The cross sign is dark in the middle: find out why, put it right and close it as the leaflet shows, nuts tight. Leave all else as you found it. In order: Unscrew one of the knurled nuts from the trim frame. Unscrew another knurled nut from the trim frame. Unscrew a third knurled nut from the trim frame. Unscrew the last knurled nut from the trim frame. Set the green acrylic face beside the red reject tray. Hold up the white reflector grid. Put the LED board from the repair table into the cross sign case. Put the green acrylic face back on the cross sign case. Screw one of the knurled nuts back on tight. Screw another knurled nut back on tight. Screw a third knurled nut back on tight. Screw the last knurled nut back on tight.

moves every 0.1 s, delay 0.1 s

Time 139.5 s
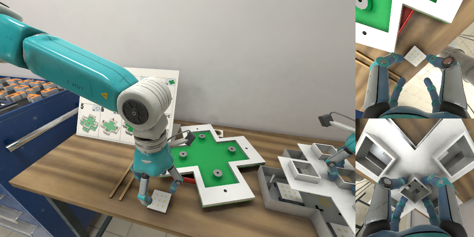C532 R594571301500600500597500474040t500473623i528500623m500527622r474500622e618484241 L486579303500600500594500467064t500539623i538500623m500462623r461500623e420497317 E522531

hold
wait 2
L500508499501498500500
L500516498500497500500
L500520497500497500500
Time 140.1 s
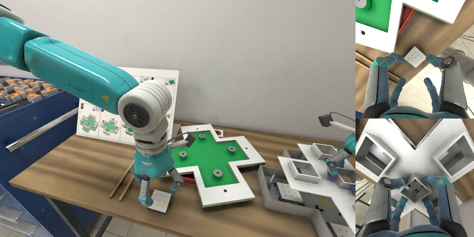C532 R594571301500600500597500474040t500473623i528500623m500527622r474500622e618484241 L486582303500600500595500469064t500539623i538500623m500462623r461500623e420500316 E522531

L501520498500497500500
L501518498
L500514499
L499507499
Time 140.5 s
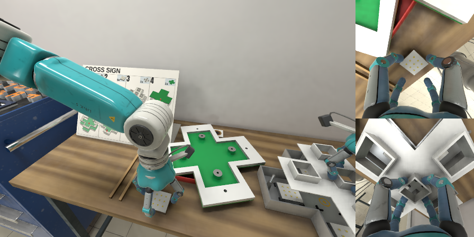C532 R594571301500600500597500474040t500473623i528500623m500527622r474500622e618484241 L486590303500600500596500472064t500539623i538500623m500462623r461500623e422505314 E522531

hold
hold
Ri477499490m501479491r520499491
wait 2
L500501499
L500506499
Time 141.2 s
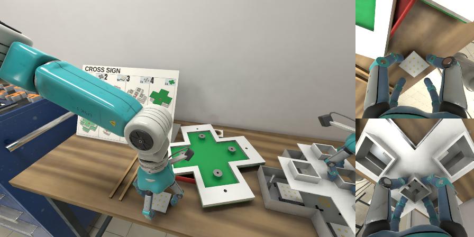C532 R594571301500600500597500474040t500473623i528500623m500527622r474500622e618484241 L486591303500600500596500472064t500539623i538500623m500462623r461500623e422505314 E522531

L499509499
L499509499
L500506499
L500504499
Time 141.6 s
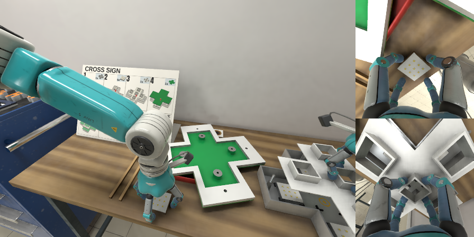C532 R594571301500600500597500474040t500473623i528500623m500527622r474500622e618484241 L486595302500600500596500472064t500539623i538500623m500462623r461500623e423507313 E522531

hold
Rt500515493i477499490m501479491r520499491 L499500499
Ri477499490m501479491r520499491 L499500500
Ri477499490m501479491r520499491
Ri477499490m501479491r520499491
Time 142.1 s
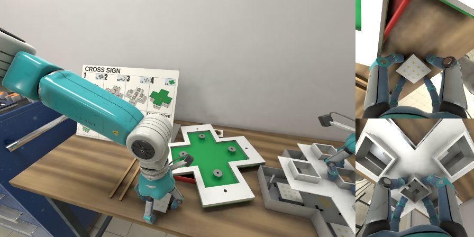C532 R594571301500600500597500474040t500473622i528500623m500527622r474500622e618484242 L486596303500600500596500472064t500539623i538500623m500462623r461500623e423508313 E522531

Ri477499490m501479492r520499491
Ri477499490m501479492r520499491 Li501500500
Ri477498490m501479491r520499491
Ri477498490m501479491r520498491 Lr500500501
Ri477498490m501479491r520498491 L499498500t500492500i492500500m500508500r508500500
Ri477498490m501479491r520498491 L499497500t500488500i488500500m500512500r512500500
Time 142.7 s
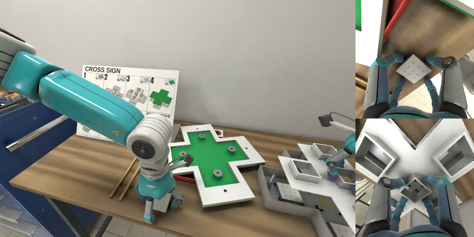C532 R594571301500600500597500474041t500473622i528500623m500527623r474500622e618484242 L486596303500600500596500472060t500537623i537500623m500463623r462500623e423508313 E522531

Ri477498490m501479491r520498491 Lt500498500i497500500m500503500r503500500
Ri477498490m501479491r520498491 L500498500501500500500t500493498i489500497m500510497r511500497
Ri477498490m501479491r520498491 Lt500488496i482500494m500517494r517500494
Ri477498490m501479491r520498491 L500498499t500482494i476500491m500524491r524500491
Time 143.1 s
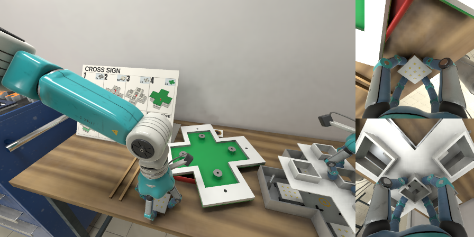C532 R594571301500600500597500474041t500473622i528500623m500527623r474500622e618484241 L486596303500600501596500472045t500530623i529500622m500471622r471500622e423508313 E522531

Ri477498490m502479491r520498491 Lt500484494
Ri477498490m502479491r520498491
Ri477498490m502479491r520498491
Ri477498490m502479491r520498491
Ri477498490m502479491r520498491
R494498497i477498490m502479491r520498491 L500494499
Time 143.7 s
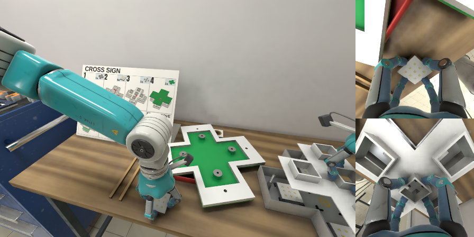C532 R594571301500600500597500474041t500473622i528500623m500527623r474500622e618484241 L486596303500600501596500472044t500529623i529500622m500471622r471500622e423508313 E522531

R485498493i477498490m502479491r520498491 L500487499500502500500
R474498489i477498490m502479491r520498491 L500480499500504500500
R466499485501501500500i477498490m502479491r520498491 L500474498500505500500
R460499482i477498490m502479491r520498491 L501470498500506500500
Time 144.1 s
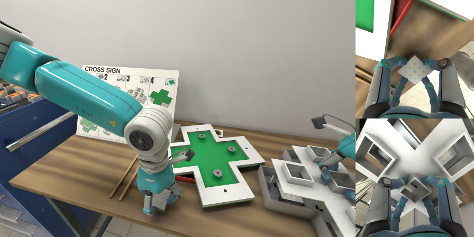C532 R584571297500600501596500474040t500473622i528500623m500527623r474500622e617484242 L486588303500600500595500467044t500529623i529500622m500471622r471500622e422503315 E522531

R456499481500501500500i477498490m502479491r520498491 L501467499500506500500
R457499481i477498490m502479491r520498491 L501468499500506500500
R461499482i477498490m502479491r520498491 L500471499500506500500
R468499485500501501500i477498490m502479491r520498491 L501476498500505500500
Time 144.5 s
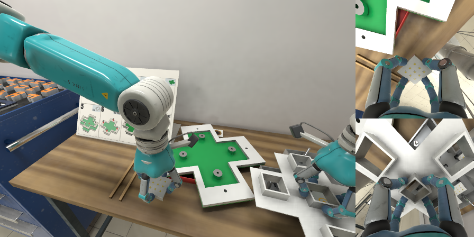C532 R567572289501600501596499473040t500473622i528500623m500527623r474500622e614485246 L487575302500600501591500459044t500529623i529500622m500471622r471500622e421495318 E522531

R476499489i477498490m502479491r520498491 L501482498500503500500
R485499493i477498490m502479491r520498491 L500488498500502500500
R492498496i477498490m502479491r520498491 L500494499
Ri477498490m502479491r520498491
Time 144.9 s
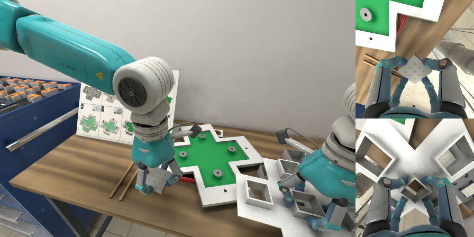C532 R560572286500600500596500472040t500473622i528500623m500527623r474500622e612486247 L487570302500600501590500456044t500529623i529500622m500471622r471500622e420492319 E522531

Ri477498490m502479491r520498491
Ri477498490m502479491r520498491
Ri477498490m502479491r520498491
Ri477498490m502479491r520498491
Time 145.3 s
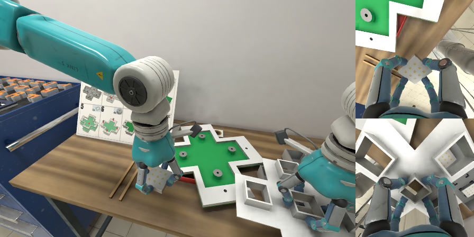C532 R559572286500600500596500472040t500473622i528500623m500527623r474500622e612486247 L487570302500600501590500456044t500529623i529500622m500471622r471500622e420492319 E522531

R501498500i477498490m502479491r520498491
Ri477498490m502479491r520498491
Ri477498490m502479491r520498491
Ri477498490m502479491r520498491
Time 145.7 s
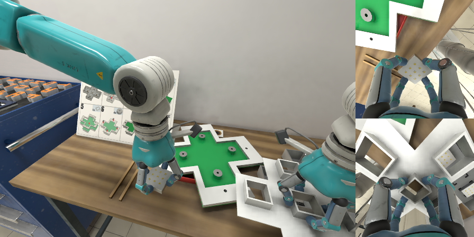C532 R560572287500600500596500472040t500473622i528500623m500527623r474500622e612486247 L487570302500600501590500456044t500529623i529500622m500471622r471500622e420492319 E522531

Ri477498490m502479491r520498491
Ri477498490m502479491r520498491
Ri477498490m502479491r520498491 B500500495
Ri477498490m502479491r520498491 B500500485
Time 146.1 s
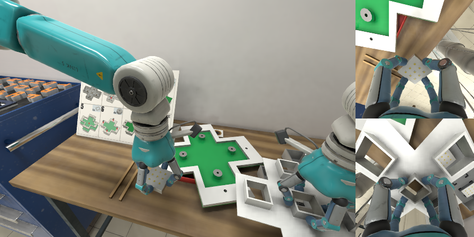C532 R560572287500600500596500472040t500473622i528500623m500527623r474500622e612486247 L487570302500600501590500456044t500529623i529500622m500471622r471500622e420492319 E522531

Ri477498490m502479491r520498491 B500500472
R500499498i477498490m502479491r520498491 B500499461
R501499498i477498490m502479491r520498491 L501498499 B500498452
Ri477498490m502479491r520498491 B500496444
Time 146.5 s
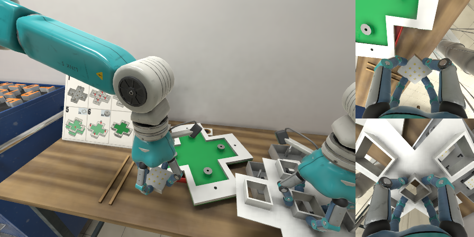C531 R560572286500600501596500472040t500473622i528500623m500527623r474500622e612486248 L487570302500600501590500456044t500529623i529500622m500471622r471500622e421493319 E522531

Ri477498490m502479491r520498491 B500495436
R500498499i477498490m503479491r520498491 B500493431
Ri477498490m503479491r520498491 B500490428
Ri477498490m503479491r520498491 B500488425
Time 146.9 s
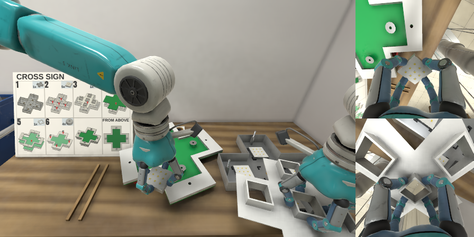C532 R560572286500600501596500472040t500473622i528500623m500527623r474500622e612486247 L487570302500600501590500456044t500529623i529500622m500471622r471500622e421493319 E522531

R500499500i477497490m503479491r520498491 B501485421
Ri477497490m503479491r520497491 B502483420
R501499499i477497490m503479491r520497491 B503480424
Ri477497490m503479491r520497491 L501499500 B503477431
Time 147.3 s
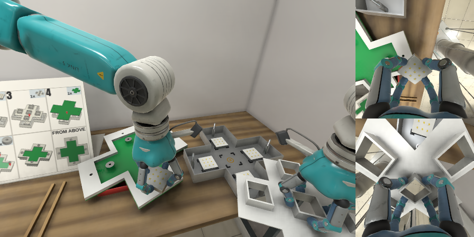C532 R560572286500600501596500472040t500473622i528500623m500527623r474500622e612486247 L487570302500600501590500456044t500529623i529500622m500471622r471500622e421493319 E522531

Ri477497490m503479491r520497491 B503475438
Ri477497490m503479491r520497491 B503472446
Ri477497490m503479491r520497491 B503470454
Ri477497490m503479491r520497491 B502468462
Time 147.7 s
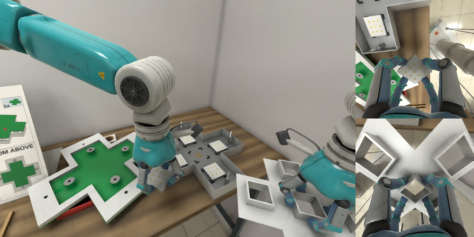C532 R560572286500600501596500472040t500473622i528500623m500527623r474500622e612486247 L488570302500600501590500456044t500529623i529500622m500471622r471500622e421493319 E522531

Ri477497490m503479491r520497491 B501466472
R499498500i477497490m503479491r520497491 L498498499 B501465479
Ri477497490m503479491r520497491 L498498498 B501464486
R500498499i477497490m503479491r520497491
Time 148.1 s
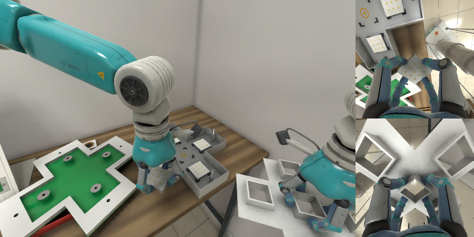C532 R560572286500600501596500472040t500473622i528500623m500527623r474500622e612486247 L487570302500600501590500456044t500529623i529500622m500471622r471500622e421492319 E522531

R499498500i477497490m503479491r520497491
Ri477497490m503479491r520497491
Ri477497490m503479491r520497491 L499498498
Ri477497490m503479491r520497491
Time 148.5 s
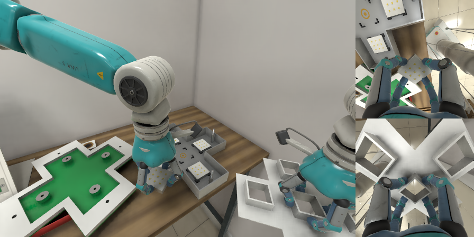C532 R560572286500600500596500472040t500473622i528500623m500527623r474500622e612486247 L487570302500600501590500456044t500529623i529500622m500471622r471500622e421492319 E522531

Ri477497490m503479491r520497491
Ri477497490m503479491r520497491
Ri477497490m503479491r520497491
Ri477497490m503479491r520497491
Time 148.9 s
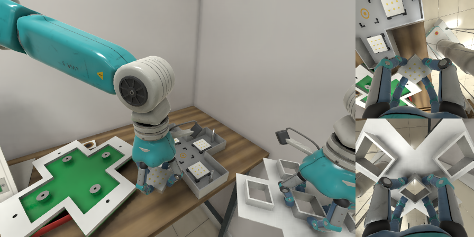C532 R560572286500600500596500472040t500473622i528500623m500527623r474500622e612486247 L487570302500600500590500456044t500529623i529500622m500471622r471500622e421492319 E522531

Ri477497490m503479491r520497491
R499498499i477497490m503479491r520497491 L501499503500501500500 B500500500
R497498500500499500500i477497490m503479491r520497491 L505499513500505500500
R496498501500498500500i477497490m503479491r520497491 L510500523500509500500
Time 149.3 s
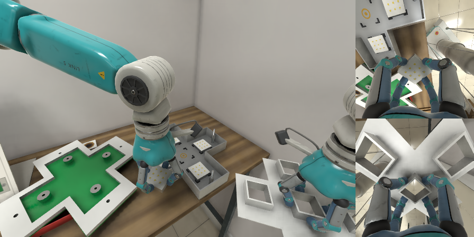C532 R560572286500600500596500472040t500473622i528500623m500527623r474500622e612486247 L488571304500600500588500453044t500529623i529500622m500471622r471500622e421492319 E522531

R494498499i477497490m503479491r520497491 L514500533500512500500
R495497499500498500500i477497490m503479491r520497491 L516500539500514500500
R494498501500498500500i477497490m503479491r520497491 L518500544500515500500
R494498502500497500500i477497490m503479491r520497491 L519501546500516500500
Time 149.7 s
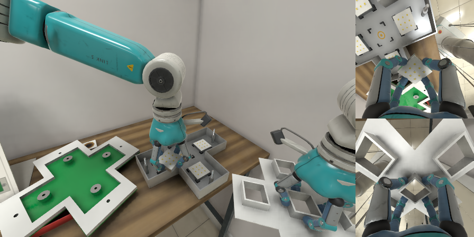C532 R558572287500600500597500476040t500473622i528500623m500527623r474500622e610486249 L495571321500600500577500437044t500529623i529500622m500471622r471500622e428490320 E522531

R493498501500497500500i477497490m503479491r520497491 L519500546501517500500
R493498499500497500500i477497489m503479490r520497491 L517503543501516500500
R493498500i476497489m503479490r520497491 L514509537501514500500
R494498501500498500500i477497490m503479491r520497491 L510517529500512500500
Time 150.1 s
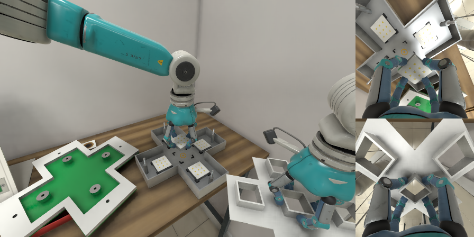C532 R555572287500600500598500479040t500473622i528500622m500526622r474500622e609487250 L503574340500600500561500421044t500529623i529500622m500471622r471500622e439492319 E522531

R495497501500498500500t500515494i477497490m503479491r520497491 L505527517500510500500
R496497500500498500500i477497490m503479491r520497491 L501530506501507499500
R496498500i477497490m503479491r520497491 L499526500501505500500
R497498500500499499500i477497490m503479491r520497491 L499517499
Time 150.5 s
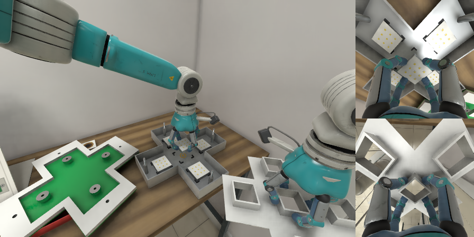C532 R553571288500600500598500482040t500473622i528500622m500526622r474500622e607487251 L505586344500600500551500414044t500529623i529500622m500471622r471500622e446499315 E522531

Ri477497490m503479491r520497491 L500508499
Ri477497490m503479491r520497491 L500501500
Ri477497490m503479491r520497491
R499498498i477497490m503479491r520497491
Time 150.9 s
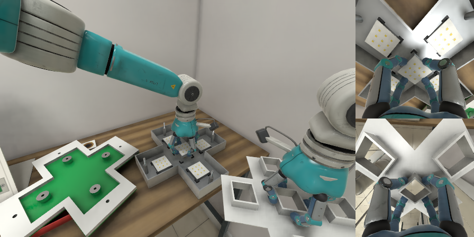C532 R553571288500600500598500483040t500473622i528500622m500526622r474500622e607487252 L505588344500600501551501414044t500529623i529500622m500471622r471500622e447501314 E522531

Ri477497490m503479491r520497491
Ri477497490m503479491r520497491
Ri477497490m503479491r520497491
Ri477497490m503479491r520497491
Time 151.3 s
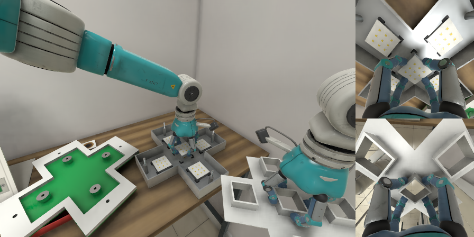C532 R553571288500600500598500483040t500473622i528500622m500526622r474500622e607487252 L504588344500600501551501414044t500529623i529500622m500471622r471500622e447501314 E522531

Ri477497490m503479491r520497491 L500499499
Ri477497490m503480491r520497491 L499502500
Ri477497490m503480491r520497491 L498505500
Ri476497490m503480491r520497491 L498506500
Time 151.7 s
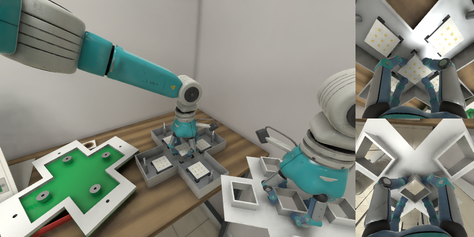C532 R553571288500600500598500483040t500473622i528500622m500527622r474500622e607487252 L504590345500600501551501414044t500529623i529500622m500471622r471500622e448502313 E522531

Ri476497490m503480491r520497491 L499506500
Ri476497490m503480491r520497491 L499505500
Ri476497489m503480491r520497491 L499504499
Ri476497489m503480491r520497491 L499504499
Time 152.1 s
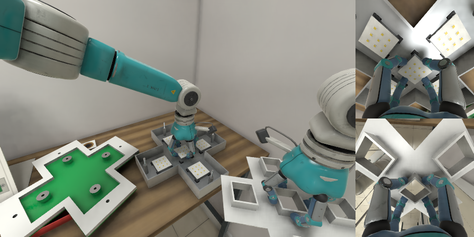C532 R553571288500600500598500483040t500473622i528500623m500527622r474500622e607487252 L504593345500600500551501414044t500529623i529500622m500471622r471500622e449504312 E522531

Ri476497489m503480491r520497491 L500503499
Ri476497489m503480491r520497491 L500502499
Ri476497489m503480491r520497491 L500501499
Ri476497489m503480491r520497491 L500501499
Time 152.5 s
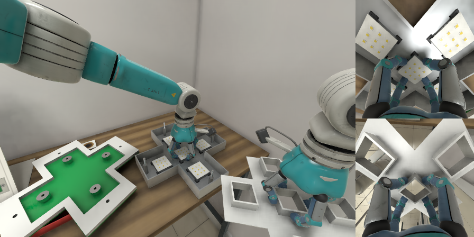C532 R553571288500600500598500483040t500473622i528500622m500527622r474500622e607487252 L504594345500600501551501414044t500529623i529500622m500471622r471500622e450505311 E522531

Ri476497489m503480491r520497491 L500501499
Ri476497489m503480491r520497491
Ri476497489m503480491r520497491
Ri476497489m503480491r520497491
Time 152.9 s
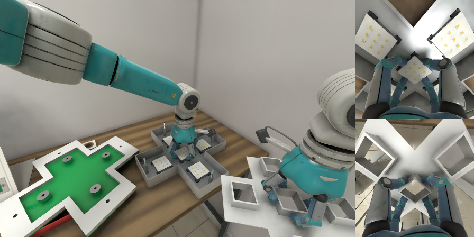C532 R553571288500600500598500483040t500473622i528500622m500527622r474500622e607487252 L504595345500600501551501414044t500529623i529500622m500471622r471500622e450505311 E522531

Ri476497489m503480491r520497491 L500500499
Ri476497489m503480491r520497491
Ri476497489m503480491r520497491
Ri476497489m503480491r520497491
Ri476497489m503480491r520496491
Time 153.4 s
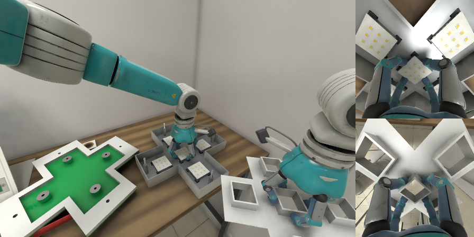C532 R553571288500600500598500483040t500473622i528500622m500527622r474500622e607487252 L504595345500600501551501414044t500529623i529500622m500471622r471500622e450505311 E522531

Ri476497489m503480491r520496491
Ri476496489m503480491r520496491 L500498499
Ri476496489m503480491r520496491 L500497499
Ri476496489m503480491r520496491
Ri476496489m503480491r520496491 L500497499
Ri476496489m503480491r520496491
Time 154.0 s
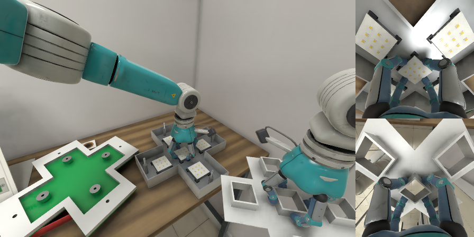C532 R553571288500600500598500483040t500473622i528500622m500527622r474500622e607487251 L504594345500600501551501414044t500529623i529500622m500471622r471500622e450505311 E522531

Ri476496489m503480491r520496491
Ri476496489m503480491r520496491
Ri476496489m503480491r520496491
Ri476496489m503480491r520496491 Lt500491497i487499496m500514496r514499496
Ri476496489m503480491r520496491 Lt500498500i498500500m500502500r502500500
Ri476496489m503480491r520496491 Lt500501500i501500500m500499500r499500500
Ri476496489m503480491r520496491 Lt500502500i502500500m500498500r498500500
Ri476496489m503480491r520496491 Lt500503499i503500499m500497499r497500499
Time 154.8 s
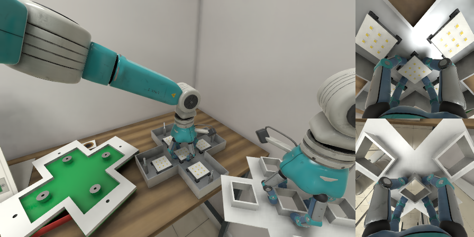C532 R553571288500600500598500483040t500473622i528500622m500527622r474500622e607487252 L504594345500600501551501414049t500531623i531500623m500469623r469500623e450505311 E522531

Ri476496489m503480491r520496491 Lt500506500i506500500m500494500r494500500
Ri476496489m503480491r520496491
Ri476496489m504480492r520496491
Ri476496489m504480492r520496491 Lt500502500i502500500m500498500r498500500
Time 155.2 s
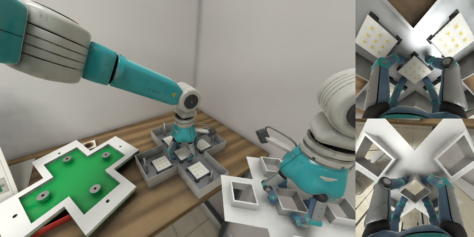C532 R553571288500600500598500483040t500473622i528500622m500527622r474500622e607487252 L504594345500600501551501414059t500536623i536500623m500464623r464500623e450505312 E522531

Ri476496489m504480492r520496491
Ri476496489m504480491r520496491 Li501500500m500499500
Ri476496489m504480491r520496491
Ri476496489m504480491r520496491 L499495499
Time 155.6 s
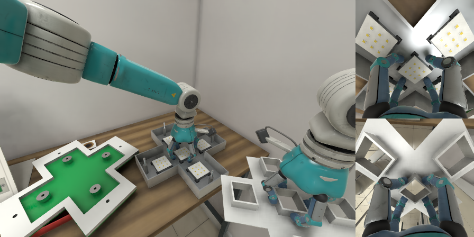C532 R553571288500600500598500483040t500473622i528500622m500527622r474500622e607487252 L504594345500600501551501414061t500538623i537500623m500463623r463500623e450505312 E522531

R502499499i476496489m504480491r520496491 L499486499
R504499499i476496489m504480491r520496491 L500476500
R505499499i476496489m504480491r520496491 L500467500
R505499499i476496489m504480491r520496491 L501463496500501500500
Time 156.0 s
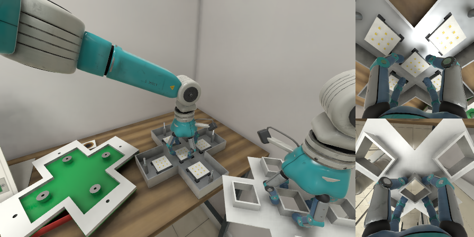C532 R554571288500600500598500483040t500473622i528500622m500527622r474500622e607487251 L504586345500600501551501414061t500538623i537500623m500463623r463500623e446499315 E522531

R505499499i476496489m504480491r520496491 L503464491
R504499499i476496489m504480492r520496491 L506470484500502500500
R504498499i476496489m504480492r520496491 L509480478
R504498499i476496489m504480492r520496491 L510488476500502500500
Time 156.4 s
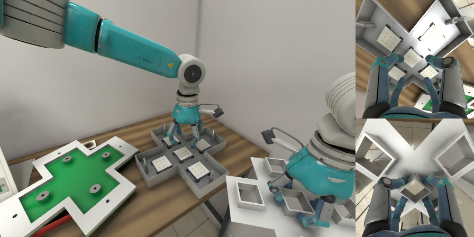C532 R556572288500600500598500483040t500473622i528500622m500527623r474500622e609487250 L506573339500600501549501413061t500538623i537500623m500463623r463500623e442492318 E522531

R503499499i476496489m504480491r520496491 L508493479
R502499499i476496489m504480491r520496491 L506495485
Ri476496489m504480491r520496491 L503497492
Ri476496489m504480492r520496491
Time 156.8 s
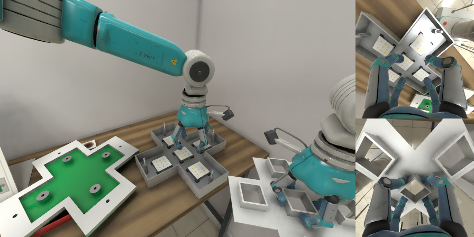C532 R557572288500600500598500483040t500473622i528500622m500527622r474500622e609486249 L509572333500600501548501412061t500538623i537500623m500463623r463500623e443491319 E522531

Ri476496489m504480492r520496491
Ri476496489m504480492r520496491
Ri476496489m504480492r520496491 B498500502
Ri476496489m504480491r520496491 B491500508
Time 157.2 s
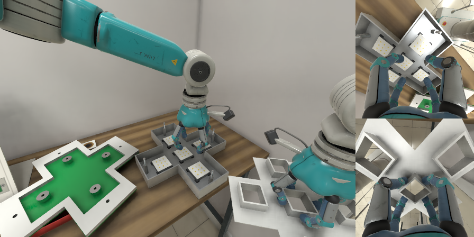C532 R557572288500600500598500483041t500473622i528500622m500527623r474500622e609486249 L509572333500600501548501412061t500538623i537500623m500463623r463500623e443491318 E522531

Ri476496489m504480491r520496491 B480500517
R498497497501500500500i476496489m504480492r520496491 L498497496500501499500 B468500525
Ri476496489m504480492r520496491 B457500534
R498497498i476496489m504480492r520496491 L498498498500500500500 B448501544
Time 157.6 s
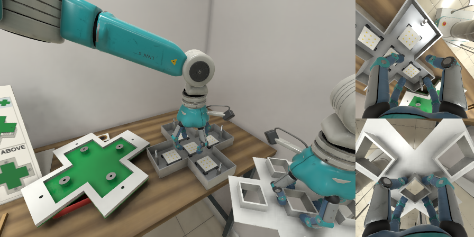C532 R557572288500600500598500483040t500473622i528500622m500527623r474500622e609486249 L509572332501600500547500412061t500538623i537500623m500463623r463500623e442491318 E522531

Ri476496489m504480492r520496491 B442501552
Ri476496489m504480492r520496491 B438501561
Ri476496489m504480491r520496491 L499498499 B435502567
Ri476496489m504480491r520496491 B435502570
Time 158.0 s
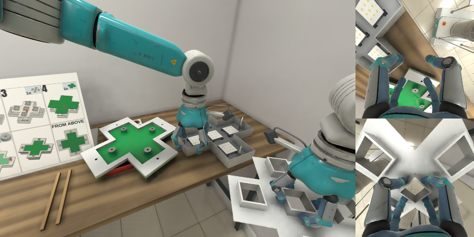C532 R557572288500600500598500482041t500473622i528500622m500527623r474500622e609487249 L509572333500600500548500412061t500538623i537500623m500463623r463500623e443491319 E522531

Ri476496489m504480492r520496491 B439502575
R500499501500499500500i476496489m504480492r520496491 B444503574
Ri476496489m504480492r519496491 B451503569
Ri476496489m504480492r519496491 B461504561
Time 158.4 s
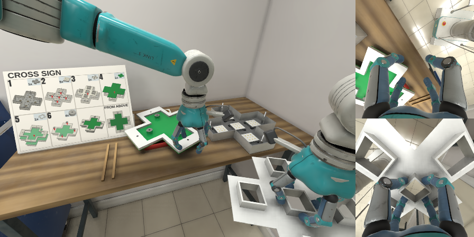C531 R557572288500600500599500483040t500473622i528500622m500527623r474500622e609487250 L509572333500600500548500412061t500538623i537500623m500463623r463500623e443491319 E522531

Ri476496489m504480492r519496491 B472505552
Ri476496489m504480491r519496491 B483506542
Ri476496489m504480491r519496491 B495507532
R500499501i476496489m504480491r519496491 B508507523
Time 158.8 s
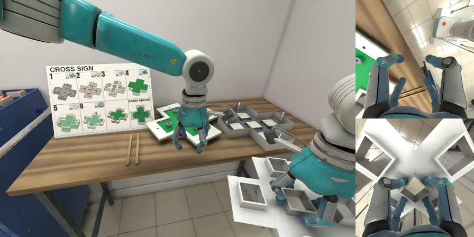C531 R557572288500600500599500483040t500473622i528500622m500527622r474500622e609487250 L509572333500600501547500412061t500538623i537500623m500463623r463500623e443491319 E522531

R501499500i476496488m504480491r519496491 L501500501 B520508513
Ri476496488m504481491r519496491 L502500501 B531508502
R502500501500501500500i476496488m504481491r519496491 B541507499
Ri476496489m504481491r519496491 B549507504
